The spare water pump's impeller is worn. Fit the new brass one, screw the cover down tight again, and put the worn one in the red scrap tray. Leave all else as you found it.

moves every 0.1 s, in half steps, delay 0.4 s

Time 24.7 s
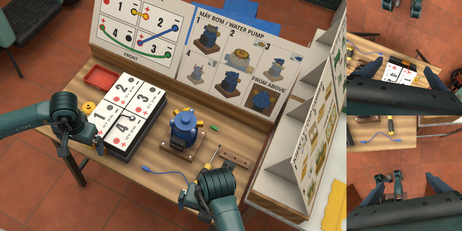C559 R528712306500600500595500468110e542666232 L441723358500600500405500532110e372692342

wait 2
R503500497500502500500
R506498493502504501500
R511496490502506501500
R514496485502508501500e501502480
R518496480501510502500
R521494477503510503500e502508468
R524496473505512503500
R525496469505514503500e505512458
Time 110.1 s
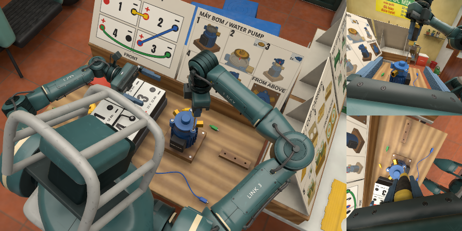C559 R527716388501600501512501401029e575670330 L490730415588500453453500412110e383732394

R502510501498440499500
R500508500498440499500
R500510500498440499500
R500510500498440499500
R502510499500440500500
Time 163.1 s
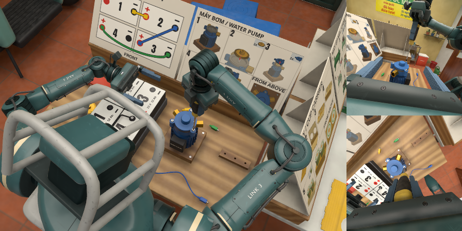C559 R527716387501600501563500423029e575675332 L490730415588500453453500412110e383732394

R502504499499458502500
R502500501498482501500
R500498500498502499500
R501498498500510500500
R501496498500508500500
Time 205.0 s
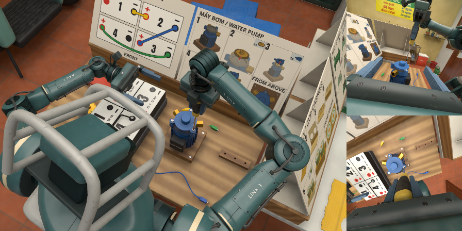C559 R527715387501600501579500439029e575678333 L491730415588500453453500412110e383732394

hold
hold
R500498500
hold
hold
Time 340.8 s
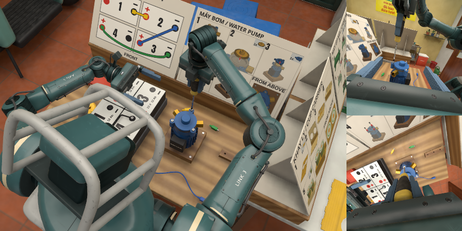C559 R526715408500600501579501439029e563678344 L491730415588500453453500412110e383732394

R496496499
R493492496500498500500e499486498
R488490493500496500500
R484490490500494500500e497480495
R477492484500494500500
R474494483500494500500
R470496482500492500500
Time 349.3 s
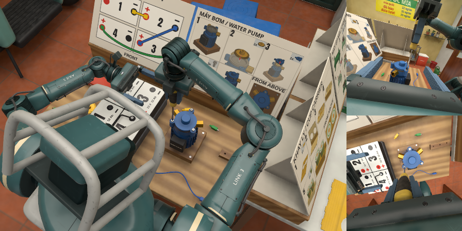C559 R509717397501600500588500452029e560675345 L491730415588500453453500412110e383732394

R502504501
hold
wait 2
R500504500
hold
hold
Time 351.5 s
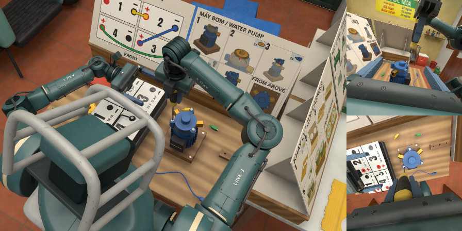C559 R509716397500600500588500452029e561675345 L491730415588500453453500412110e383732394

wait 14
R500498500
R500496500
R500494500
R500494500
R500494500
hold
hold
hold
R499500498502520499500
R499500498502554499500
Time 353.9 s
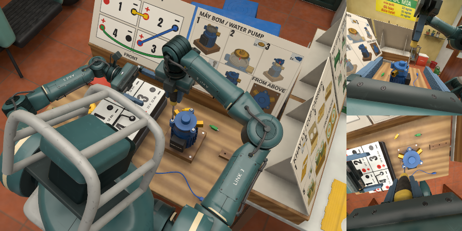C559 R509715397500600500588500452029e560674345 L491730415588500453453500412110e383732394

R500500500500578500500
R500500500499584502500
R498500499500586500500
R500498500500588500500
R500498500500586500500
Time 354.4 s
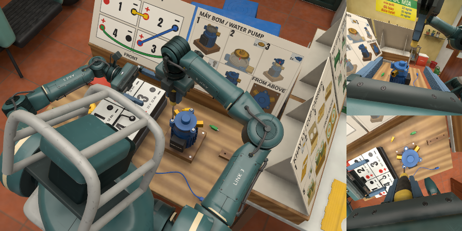C559 R509715397501600501573500431029e561674344 L491730415588500453453500412110e383732394

R502500501500586500500
R502500501500586500500
R500500500500588500500e497482495
R498498499500588500500
R500498500500588500500
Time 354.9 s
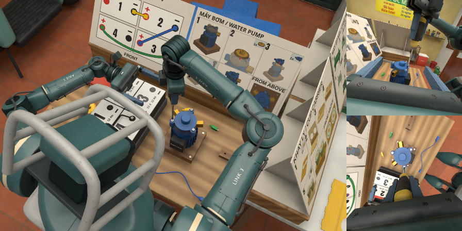C559 R509714397501600500503500400029e560671344 L491730415588500453453500412110e383732394

R500500500500586500500
R502500501500586500500
R500498500500586500500
R500498500500586500500
R498500499501588498500
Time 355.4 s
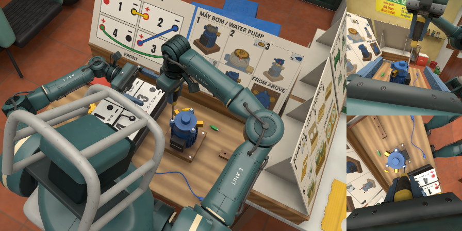C559 R509714397501600499429500429029e559668343 L491730415588500453453500412110e383732394

R498500499501586498500
R500500500500586500500
R500498500500586500500e496478491
R501500498500568500500
R500500500500534500500
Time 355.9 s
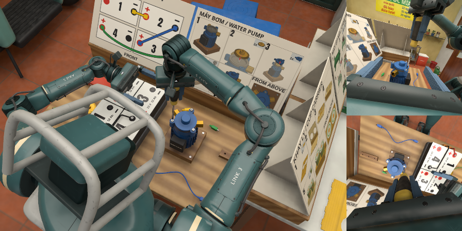C559 R509715397501600499400501509029e558664342 L491730415588500453453500412110e383732394

R500500500500510500500
hold
hold
hold
hold
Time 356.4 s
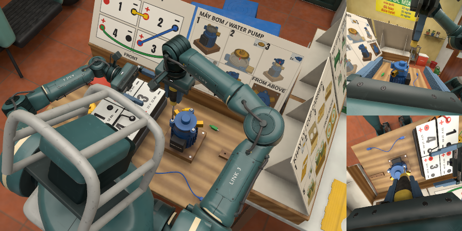C559 R509715397500600499416500554029e558660340 L490730415588500453453500412110e383732394

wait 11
R498500499
hold
hold
hold
hold
hold
hold
hold
hold
R500502500
R500504500
R502506501
R502506501
R500506500
R498506499
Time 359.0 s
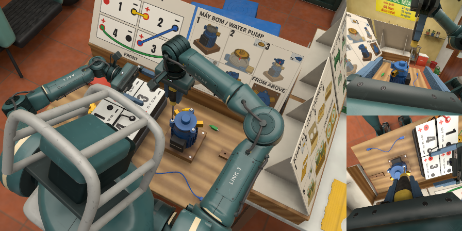C559 R509715397500600499416500554029e558660340 L491730415588500453453500412110e383732394

R500506500
R500506500
hold
R500506500
hold
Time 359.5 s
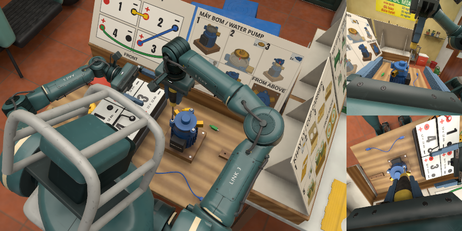C559 R509717397500600499416501554029e558661341 L491730415588500453453500412110e383732394

R500500500
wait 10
R500502500
hold
R500504500
R500504500500496500500
R500504500500490500500
R500504500500486500500
R500504500500484500500
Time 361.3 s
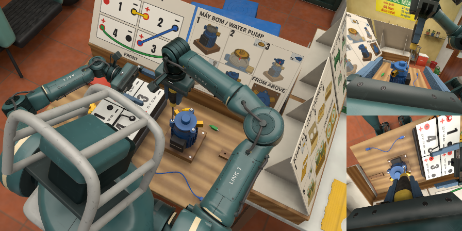C559 R509717397500600499416500554029e558661341 L491730415588500453453500412110e383732394

R500504500500482500500
R500504500500482500500
R500504500500482500500
R500504500500484500500
R500504500500484500500
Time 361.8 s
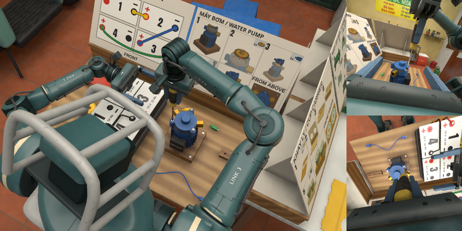C559 R509717397500600499411501545029e558662341 L490730415588500453453500412110e383732394

R500504500500482500500
R500504500500482500500
R502504501499484502500
R502504501499484502500
R500504500500482500500
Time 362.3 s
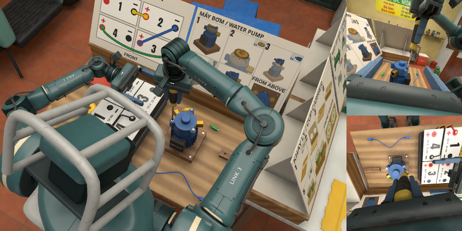C559 R509717397501600499405501531029e558663341 L491730415588500453453500412110e383732394

R500504500500482500500
R499504502498482499500
R499504502498484499500
R500504500500484500500
R500504500500482500500
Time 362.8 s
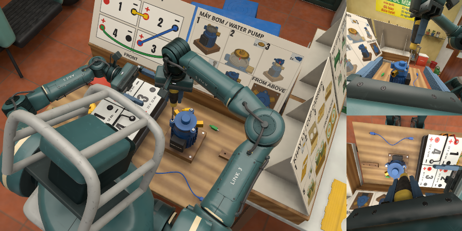C559 R509717397500600499401500515029e559664341 L491730415588500453453500412110e383732394

R500504500500482500500
R500504500500484500500
R500504500500484500500
R500504500500482500500
R500504500500482500500
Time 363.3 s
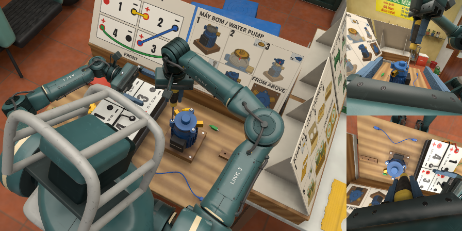C559 R509717397501600499400501500029e559665342 L491730415588500453453500412110e383732394

R500504500500484500500
R500504500500484500500
R500504500500482500500
R502504501499482502500
R502504501499482502500
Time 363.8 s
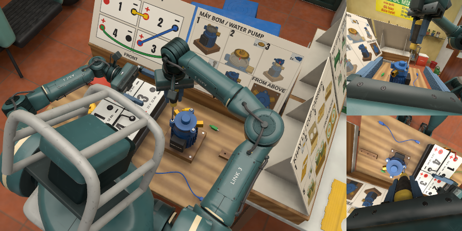C559 R509717397501600499401501484029e559665342 L491730415588500453453500412110e383732394

R500504500500484500500
R500504500500484500500
R500504500500482500500
R500504500500482500500
R500504500500484500500
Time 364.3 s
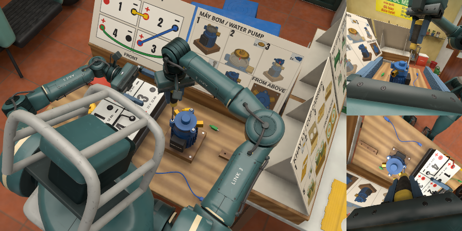C559 R509717397500600499405500470029e559666342 L491730415588500453453500412110e383732394

R500504500500484500500
R500504500500482500500
R499504502498482499500
R499504502498482499500
R500504500500484500500
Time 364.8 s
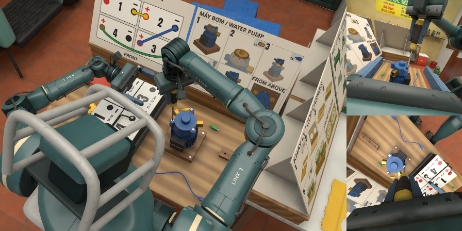C559 R509717397501600500410501456029e560667342 L490730415588500453453500412110e383732394

R500504500500484500500
R500504500500482500500
R500504500500482500500
R500504500500484500500
R502504501499484502500
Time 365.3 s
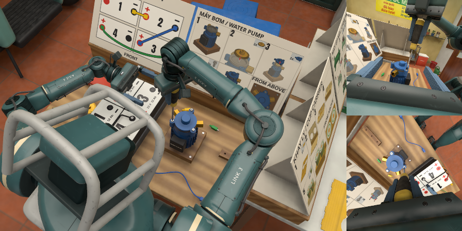C559 R509717397501600499418501443029e559668343 L491730415588500453453500412110e383732394

R502504501499482502500
R500504500500482500500
R500504500500484500500
R500504500500484500500
R500504500500482500500
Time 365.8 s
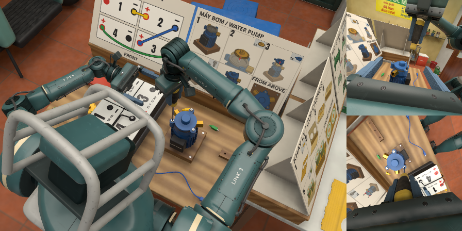C559 R509717397501600499427500431029e560668343 L490730415588500453453500412110e383732394

R500504500500482500500
R500504500500484500500
R500504500500484500500
R500504500500482500500
R500504500500482500500
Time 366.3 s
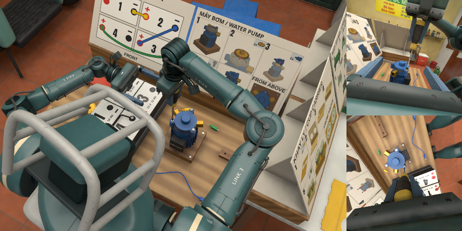C559 R509717397501600500439501421029e560669343 L491730415588500453453500412110e383732394

R500504500500482500500
R500504500500482500500
R499504502498484499500
R499504502498484499500
R500504500500482500500
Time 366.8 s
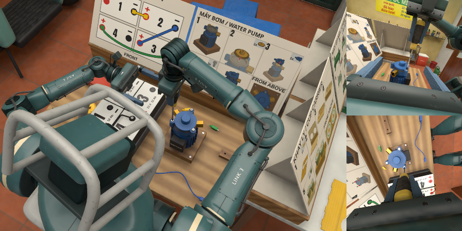C559 R509717397501600500453501412029e560670343 L491730415588500453453500412110e383732394

R500504500500482500500
R502504501499484502500
R502504501499484502500
R500504500500482500500
R500504500500482500500
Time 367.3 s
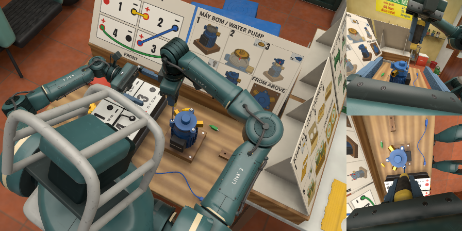C559 R509717397502600500466501406029e560670344 L490730415588500453453500412110e383732394

R500504500500484500500
R500504500500484500500
R500504500500482500500
R500504500500482500500
R500504500500484500500
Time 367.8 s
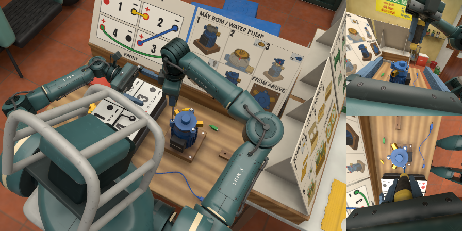C559 R509717397501600500481500402029e560671344 L490730415588500453453500412110e383732394

R500504500500484500500
R500504500500482500500
R500504500500482500500
R500504500500482500500
R500504500500482500500
